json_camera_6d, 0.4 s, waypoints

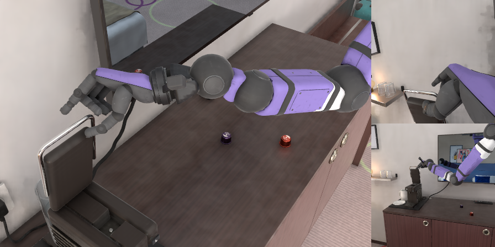R -179 -8 692, -67 74 -5, -73 -66 13, 23, tips 16 18 121, 15 76 123, 6 36 87, -9 31 78, -18 32 70. Camera 1779, 0 -75 -66
{"arm": {"position": [-0.179, -0.008, 0.692], "rotation": [-0.067, -0.125, -0.990, -0.735, -0.665, 0.133], "gripper": 0.023, "thumb": [0.016, 0.018, 0.121], "index": [0.015, 0.076, 0.123], "middle": [0.006, 0.036, 0.087], "ring": [-0.009, 0.031, 0.078], "little": [-0.018, 0.032, 0.070]}}

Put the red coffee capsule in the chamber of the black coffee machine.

{"arm": {"position": [-0.149, -0.026, 0.689], "rotation": [-0.041, -0.100, -0.994, -0.736, -0.670, 0.098], "gripper": 0.025, "thumb": [0.015, 0.017, 0.121], "index": [0.015, 0.078, 0.123], "middle": [0.006, 0.037, 0.087], "ring": [-0.009, 0.031, 0.078], "little": [-0.017, 0.033, 0.071]}}
